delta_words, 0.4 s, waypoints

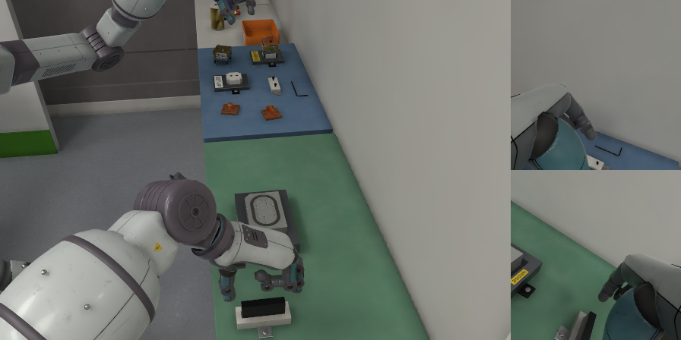R 11 634 472, 2 100 3, 99 -2 13, 61, tips 21 2 153, 21 113 154, 8 54 93. L -41 448 1224, 38 87 -30, -67 3 -74, 34, tips 21 -21 153, 21 -95 154, 8 -55 93. Camera 718, 0 63 78, 100 0 0

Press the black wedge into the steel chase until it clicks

R down 2 near 3 tipnear 1 open 1t500500500i500500500m500500500 L down 1 open 1t500500500i500499500m500500500
